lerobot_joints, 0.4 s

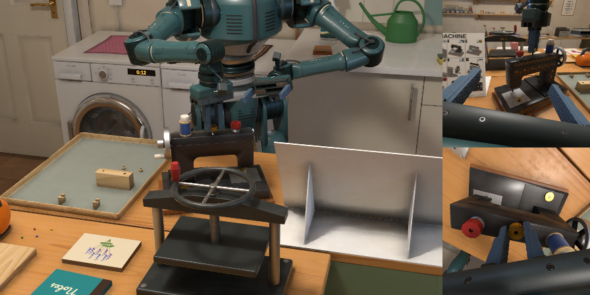R joints 81 40 -72 72 -100 99 -165, 565 -282 227, 0 0 -100, 27 -96 0, 24. L joints 65 27 -106 124 -34 -63 -95, 414 -72 229, 76 -64 -6, -64 -74 -21, 110. Torso joints 506. Base. Camera 2088 -742 888, -87 27 -42, 31 95 -3
{"right_j1.pos": 81.3, "right_j2.pos": 40.0, "right_j3.pos": -72.1, "right_j4.pos": 72.0, "right_j5.pos": -100.4, "right_j6.pos": 99.4, "right_j7.pos": -165.4, "right_grip.pos": 22, "left_j1.pos": 64.9, "left_j2.pos": 27.1, "left_j3.pos": -105.6, "left_j4.pos": 124.4, "left_j5.pos": -34.4, "left_j6.pos": -62.5, "left_j7.pos": -94.8, "left_grip.pos": 100, "t1.pos": 505.7, "forward.pos": 0.0, "left.pos": 0.0, "turn_left.pos": 0.0}

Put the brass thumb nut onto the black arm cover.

{"right_j1.pos": 80.8, "right_j2.pos": 40.0, "right_j3.pos": -72.3, "right_j4.pos": 72.3, "right_j5.pos": -100.5, "right_j6.pos": 98.8, "right_j7.pos": -165.1, "right_grip.pos": 0, "left_j1.pos": 64.9, "left_j2.pos": 27.2, "left_j3.pos": -105.6, "left_j4.pos": 124.4, "left_j5.pos": -34.5, "left_j6.pos": -62.5, "left_j7.pos": -94.8, "left_grip.pos": 100, "t1.pos": 505.8, "forward.pos": 0.0, "left.pos": 0.0, "turn_left.pos": 0.0}
